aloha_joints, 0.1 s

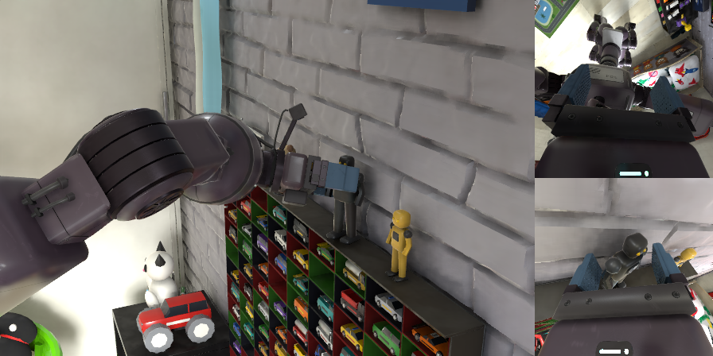R joints -35 133 32 89 43 -75 81, 656 -635 406, 38 -90 -20, -78 -43 45, 79. L joints 130 34 -48 94 -53 115 -75, 383 -63 568, 0 0 -100, 0 -100 0, 94. Torso joints 209. Camera -248 -879 732, 87 36 -32, 38 -92 -1
[2.277, 0.587, -0.837, 1.637, -0.930, 2.001, -1.302, 1.00, -0.608, 2.329, 0.559, 1.551, 0.754, -1.310, 1.412, 0.84, 0.209]

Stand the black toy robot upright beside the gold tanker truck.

[2.277, 0.587, -0.837, 1.637, -0.930, 2.001, -1.301, 1.00, -0.590, 2.325, 0.560, 1.580, 0.754, -1.336, 1.414, 0.84, 0.209]
